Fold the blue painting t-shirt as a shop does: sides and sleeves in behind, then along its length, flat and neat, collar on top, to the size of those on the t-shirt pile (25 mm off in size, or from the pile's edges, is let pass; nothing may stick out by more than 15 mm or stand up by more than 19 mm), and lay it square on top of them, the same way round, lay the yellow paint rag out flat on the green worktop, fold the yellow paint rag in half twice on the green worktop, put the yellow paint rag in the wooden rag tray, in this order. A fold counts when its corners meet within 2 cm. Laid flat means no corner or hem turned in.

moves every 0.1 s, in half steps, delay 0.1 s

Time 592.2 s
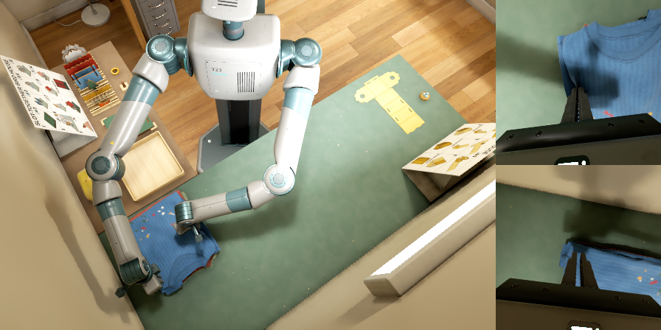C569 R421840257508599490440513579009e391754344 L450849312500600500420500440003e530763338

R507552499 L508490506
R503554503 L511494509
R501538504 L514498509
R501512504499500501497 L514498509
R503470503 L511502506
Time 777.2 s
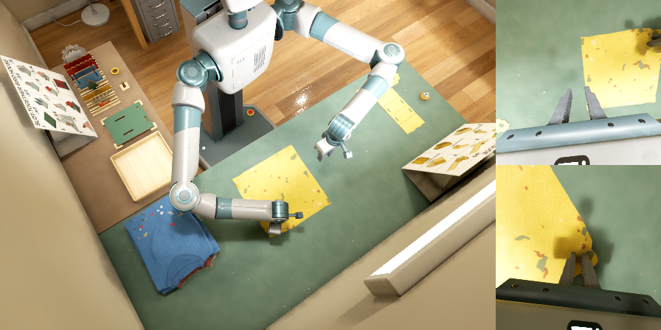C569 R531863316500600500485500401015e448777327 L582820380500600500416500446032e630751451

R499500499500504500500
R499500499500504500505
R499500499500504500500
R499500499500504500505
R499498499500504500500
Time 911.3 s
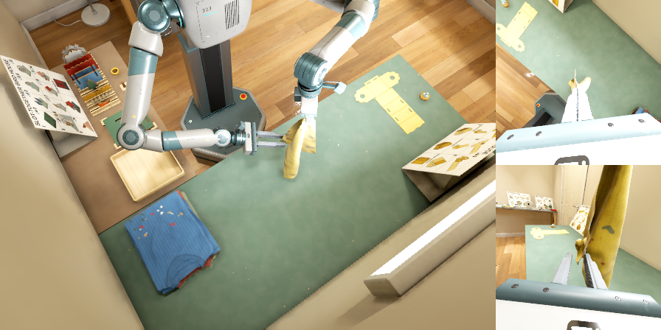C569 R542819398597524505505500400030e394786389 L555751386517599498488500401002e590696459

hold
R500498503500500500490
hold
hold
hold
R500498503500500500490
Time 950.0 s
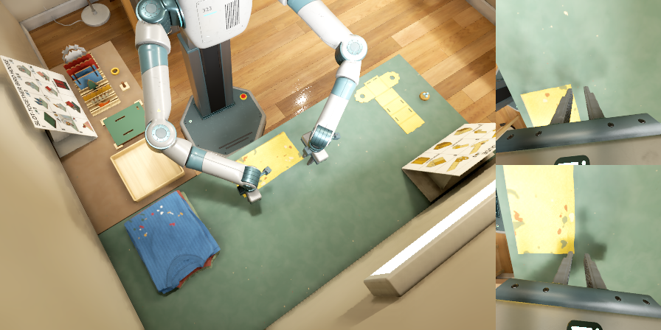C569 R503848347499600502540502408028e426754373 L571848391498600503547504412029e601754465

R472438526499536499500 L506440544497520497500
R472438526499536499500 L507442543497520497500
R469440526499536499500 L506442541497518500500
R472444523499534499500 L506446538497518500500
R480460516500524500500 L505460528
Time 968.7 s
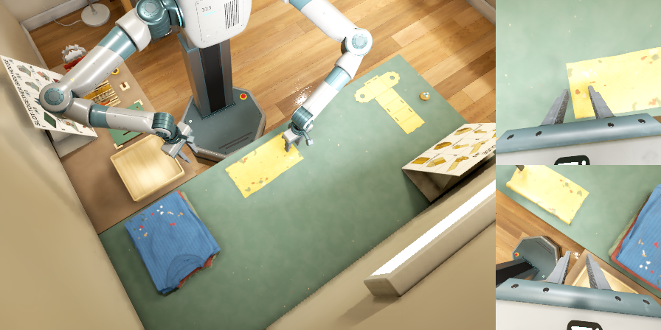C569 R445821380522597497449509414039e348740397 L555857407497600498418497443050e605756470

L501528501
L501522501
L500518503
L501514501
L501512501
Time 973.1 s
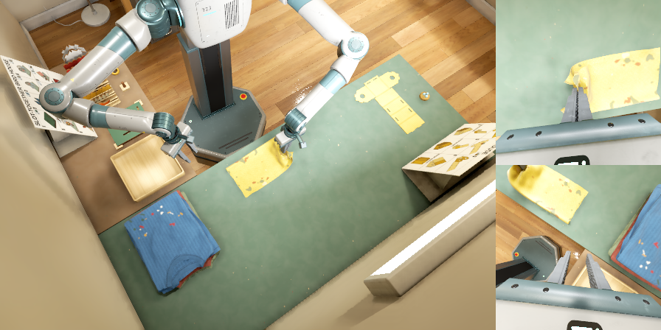C569 R445821380522597497449509414039e348740397 L543849399494600496418493443002e599752462

L447458467506500492500
L443464465506500489500
L443468465508500488500
L446474468508500488500
L461480476506500492500
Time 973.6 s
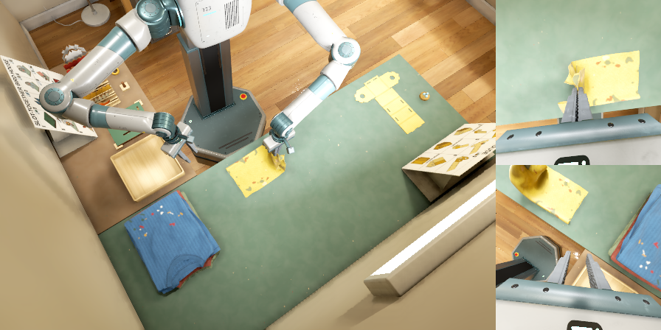C569 R445821380522597497449509414039e348740397 L531841392500600501418501443002e585748449

L474484484503500494500
R503498503
L496494498
hold
hold
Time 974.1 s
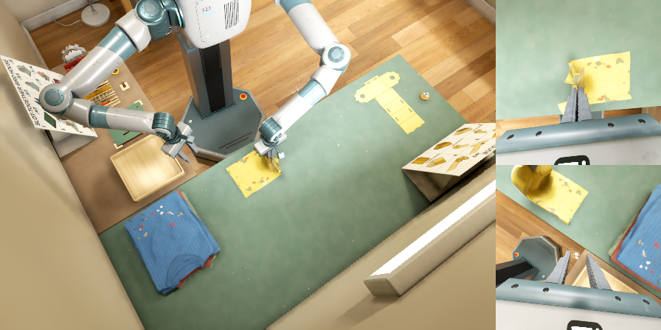C569 R445821380522597497449509414039e348740397 L527838388504600503418505443002e581747446

hold
hold
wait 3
L497500500501500499500
L492502497
L481506488503500494500
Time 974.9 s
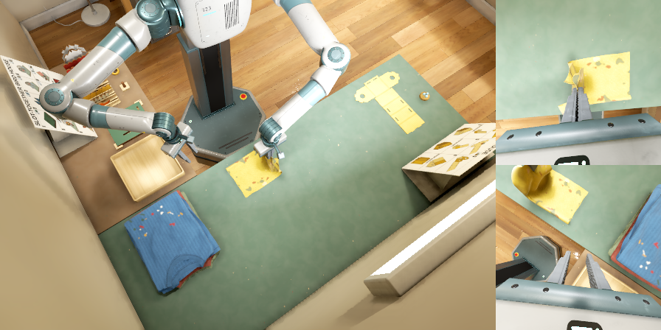C569 R445821380522597497449509414039e348740397 L526839388504600503418505444002e580747445

R500498503 L472510482504500493500
L461514476505500490500
L454518472505500490500
L452522469505500490500
L454526469505500490500
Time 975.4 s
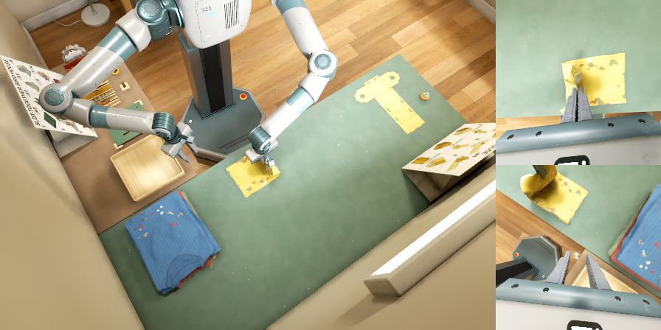C569 R445821380522597497449509414039e348740397 L518842382510599508418513444002e565749438

L459530470505500490500
L461534470505500490500
L464536470505500490500
L464538473503500492500
L467534479502500493500
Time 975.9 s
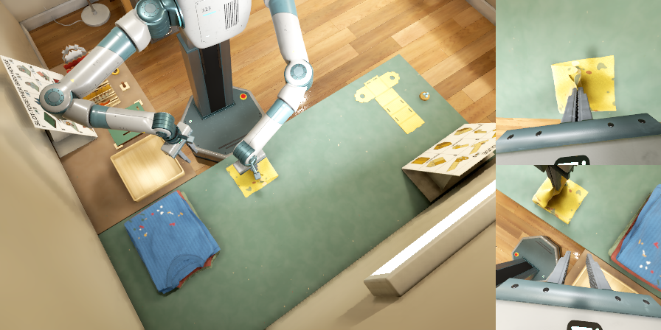C569 R445821380522597497449509414039e348740397 L509850375517598512420521444002e545756433

L472528485502500493500
L482518489
L490510495
L496504498
L499500501500502500500
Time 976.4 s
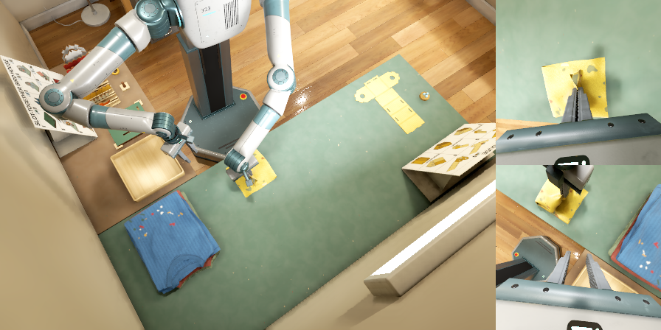C569 R445821380522597497449509414039e348740397 L505855372520597513420524445002e534759432

hold
hold
hold
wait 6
L496500501497498503500
L492502497496498507500
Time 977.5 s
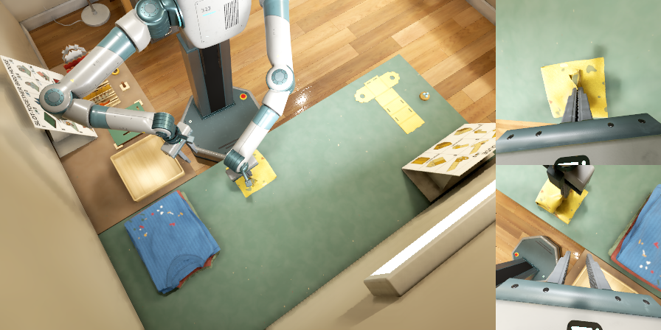C569 R445821380522597497449509414039e348740397 L505855372519597513420523445002e534760432

L487502495494500508500
L489502494493500510500
L489504494493500510500
L490504493493500510500
L489504494495500510500
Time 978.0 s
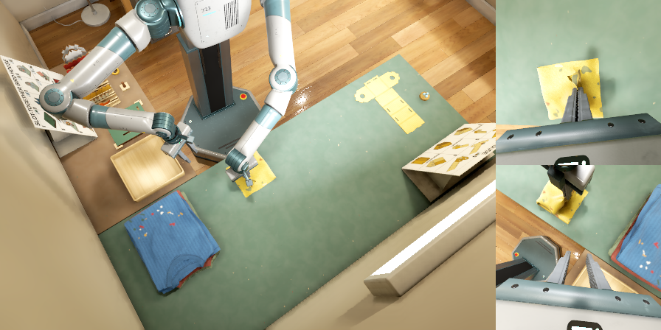C569 R445821380522597497449509414039e348740397 L502856370513599509419516444002e537760433

L490504495494500508500
L490506495496500507500
L490506495496500507500
L490506495496500507500
L492504497496500507500
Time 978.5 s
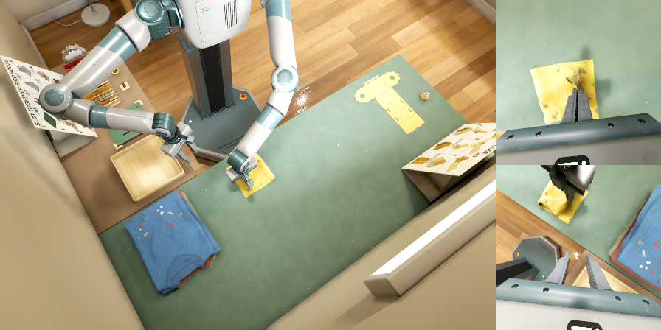C569 R445821380522597497449509414039e348740397 L500858369507600506418509444002e538762433

L494502500496500504500
hold
hold
hold
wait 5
L497496500499500501514
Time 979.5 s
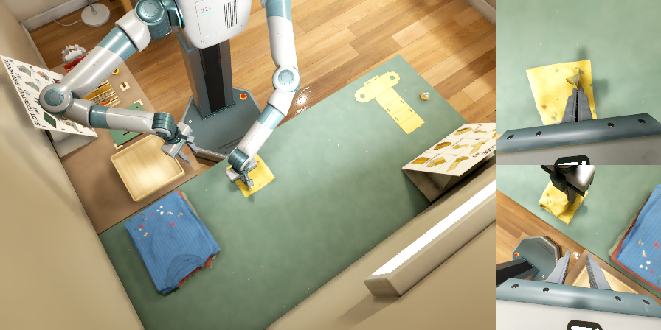C569 R445821380522597497449509414039e348740397 L499858368506600504418507444002e539762434

L494496497497500503520
L490496495497500506500
L490498495497500506511
L490498495497500506500
L489498497496500504511
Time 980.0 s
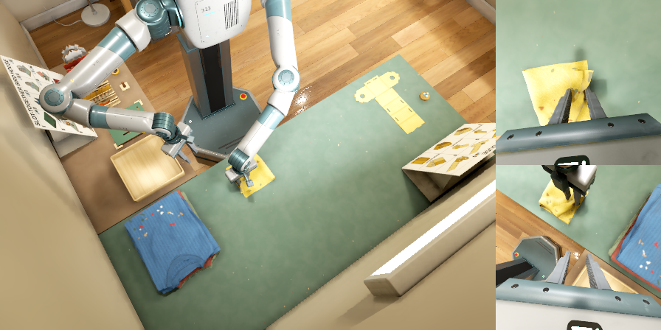C569 R445821380522597497449509414039e348740397 L497858367503600502418504443033e539762434

L489498497496500504500
L489498497496500504500
L493498498496500507500
L496498498494500508500
L500500500493500510500
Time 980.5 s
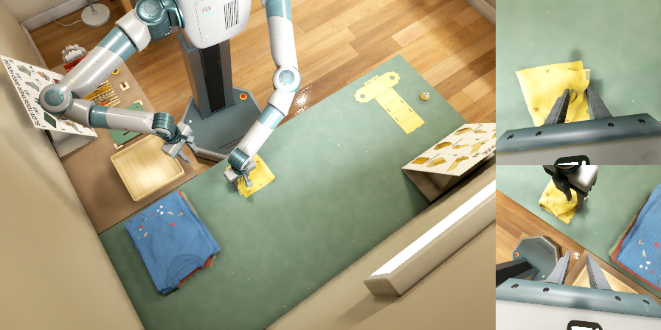C569 R445821380522597497449509414039e348740397 L495858365499600499418499443044e540763434

L497500500493500510500
L494500500494500508500
L489500497
L486500494497500506500
L485500492
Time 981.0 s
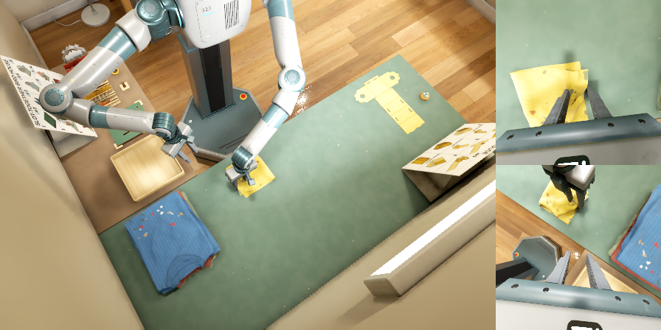C569 R445821380522597497449509414039e348740397 L494859364494600495418492444044e543764435

L485498492497500506500
L483498494
L486498494497500503500
L485498495497500503500
L485498492497500503500
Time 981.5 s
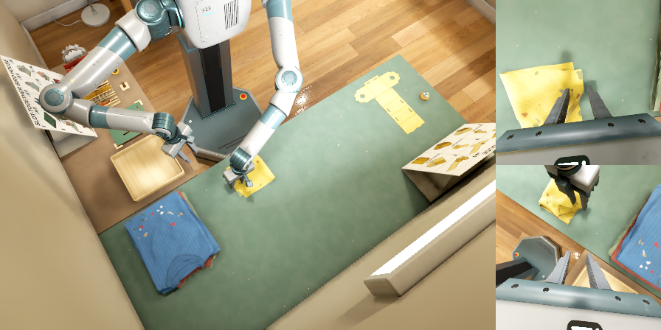C569 R445821380522597497449509414039e348740397 L490859362491599494418489444044e541765435

L483498491497500503500
L483498491497500503500
L485498492497500503500
L485498492497500503500
L485498492
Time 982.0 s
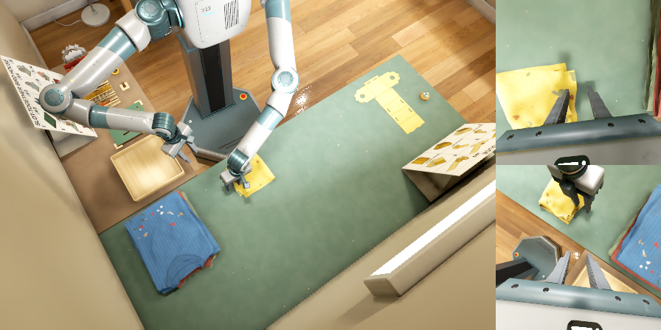C569 R445821380522597497449509414039e348740397 L487859360489599492418486444044e537765434

L483498494497500503500
L483494494
L487484495497500503500
L489470497
L492460497498500504500
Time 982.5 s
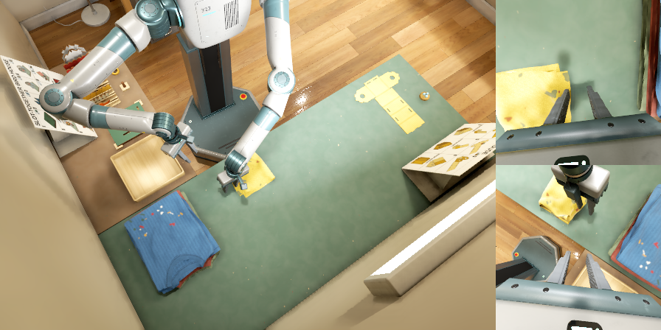C569 R445821380522597497449509414039e348740397 L483857358487599491419484444044e535765434

L497454500
L511452515
L527450532501500499500
L539448545
L548444551503500497500
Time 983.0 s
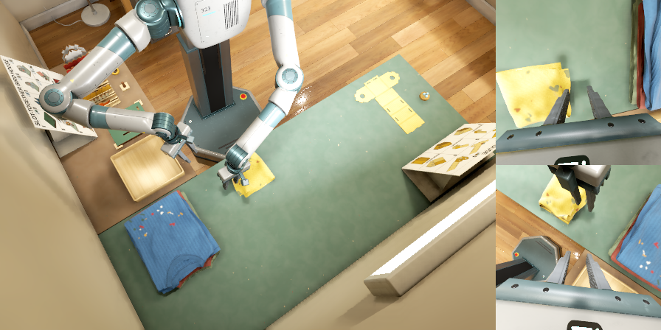C569 R445821380522597497449509414039e348740397 L487846362487599491419484444044e545759434

L549442553503500497500
L546446547503500497500
L531462534
L518480519
hold
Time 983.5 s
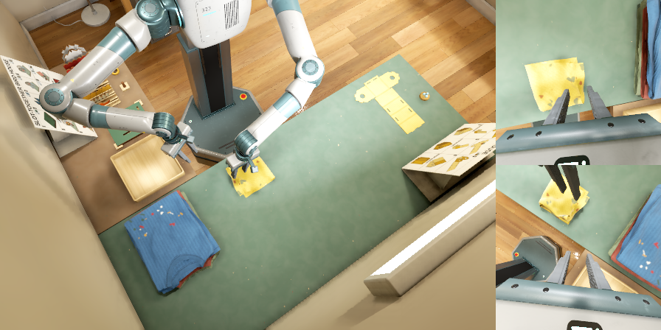C569 R445821380522597497449509414039e348740397 L494838369488599491419485444044e559752436

hold
hold
hold
hold
hold
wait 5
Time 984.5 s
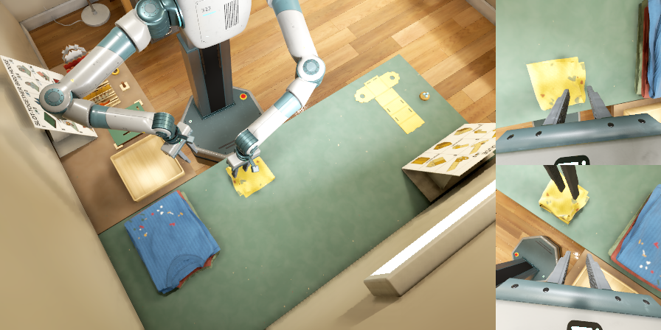C569 R445821380522597497449509414039e348740397 L494838369488599492418486444044e559752436

R503498503 L505496506
R506498500500502500500 L512494510
R507500496 L522492518
R510502493 L534488525
R513504493501504501500 L550484539499498501500
R519504491 L563480548
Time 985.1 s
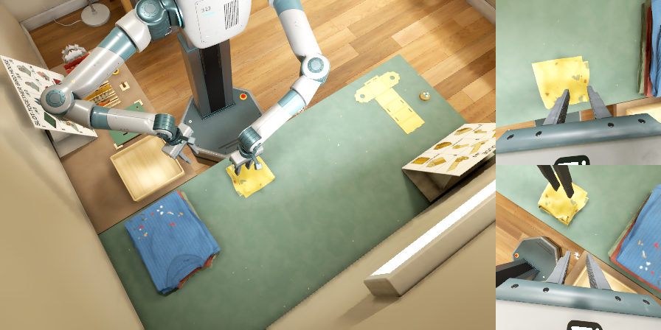C569 R447821379522597497448509415039e350741396 L500837373488599492419485444044e566750438

R524506488503506503500 L576478558498498504500
R530510485503506503500 L584476564498498504500
R540520479506508503500e549510465 L588478568498496504500
R553528475507512502497 L590482570498496504500
R566536471510516502507 L587492567
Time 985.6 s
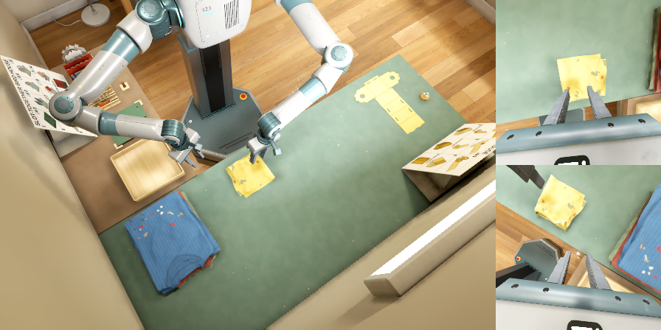C569 R454825375520598499443511418036e358743390 L517832385486598489421482442044e587747450

R576542467510518502497 L584498564500496503500e580492565
R583548463510520502500e594532454 L579502561500496503500
R586552463510520502500 L574502556498496504500
R588552465510520502500 L561500547
R586554466510520502500 L545500537499498501500
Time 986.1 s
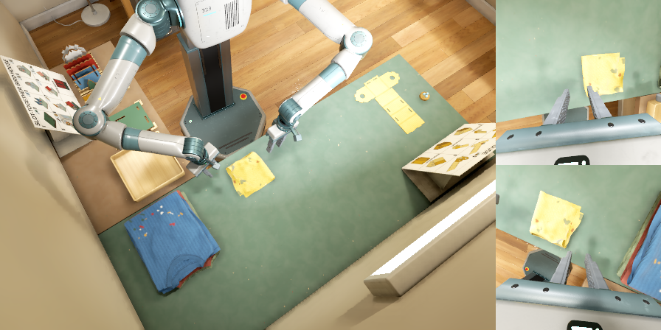C569 R471836367519598505432517429033e378750380 L534833397484598487423479440044e603745465

R582552467508520500500 L526498522
R576552470507518502503 L514498512
R569554474507518502500
R563554480506516503494
R556550486504514502500
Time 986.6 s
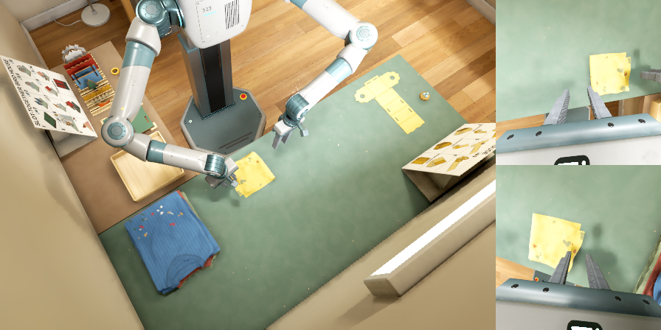C569 R488848360518598510423520440032e397758376 L537833400484598487423479440044e606745468

R548542490504512502500e565526497
R537534493503510500500
R527526494501508501500
R519518496
R511510498500504500500
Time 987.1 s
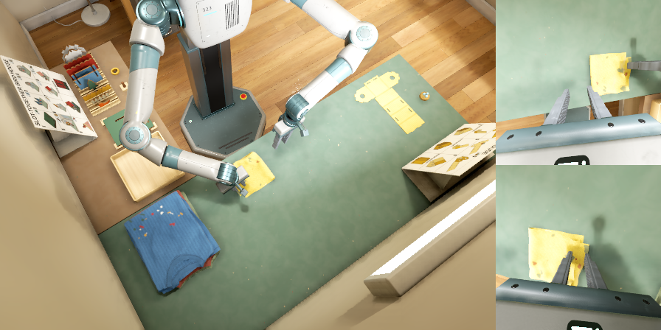C569 R496856358518598511418521446030e407763376 L537833400484598487423479440044e606745468

R508504500500502500500
hold
R501498501
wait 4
R499496501
hold
hold
hold
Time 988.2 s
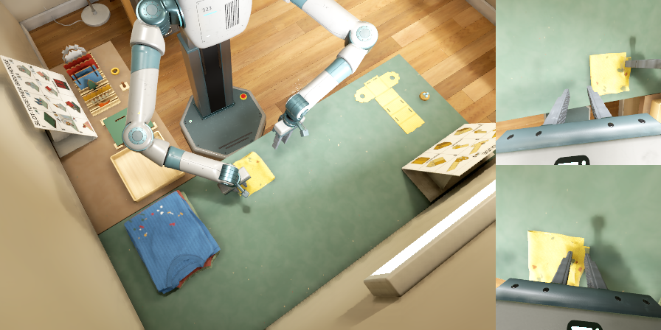C569 R496856358518598511418521447030e408763376 L537833400484598487423479440044e606745468

R500504503
R500512503
R500518503
R500518503
R499516501
R499512501
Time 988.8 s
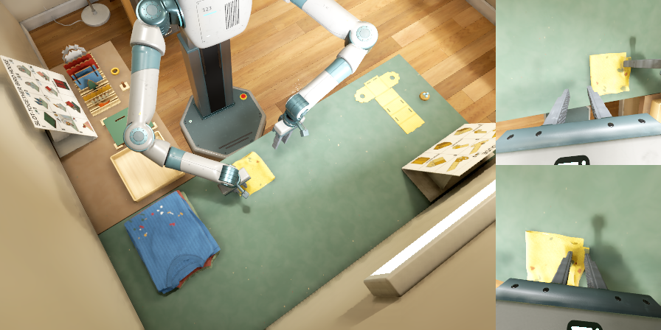C569 R496859358518598511418521447030e408765376 L537833400484598487423479440044e606745468

R499510501
R500508503
R500506503
hold
R503502503
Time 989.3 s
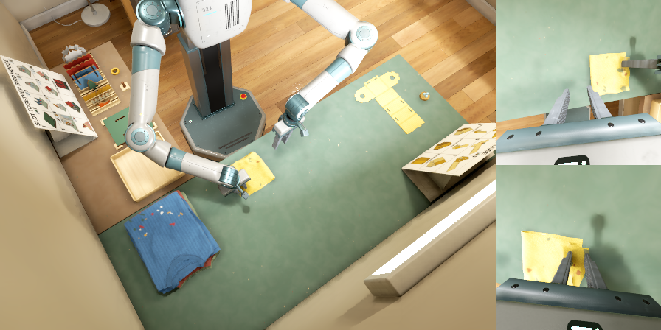C569 R496861357518598511418521447030e409766377 L537833400484598487423479440044e606745468

R504502502
R507502502
R508502503
R508502503
R507502504
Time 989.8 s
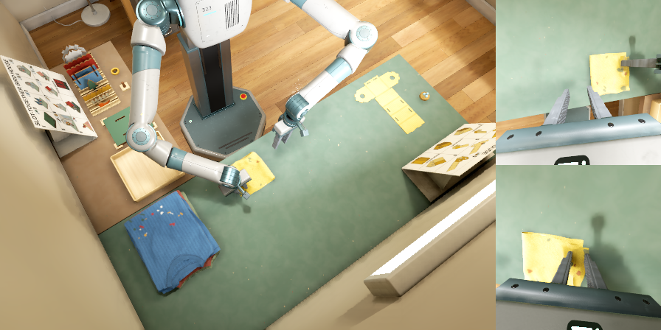C569 R497861357517598511418521447030e410766377 L537833400484598487423479440044e606745468

R507502504
R507502504
R507502504
R507502504
R507502504
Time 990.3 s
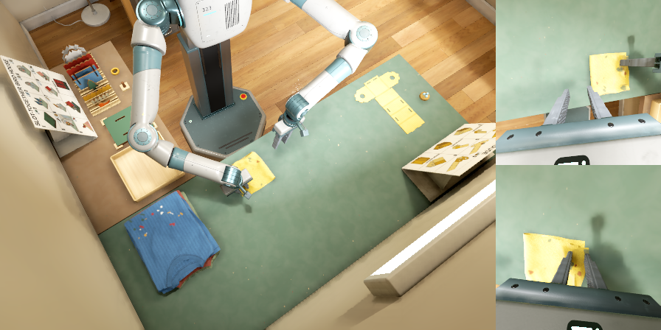C569 R499861358517598511418520447030e411766377 L537833400484598487423479440044e606745468

R507502504
R507502504
R507502504
hold
hold
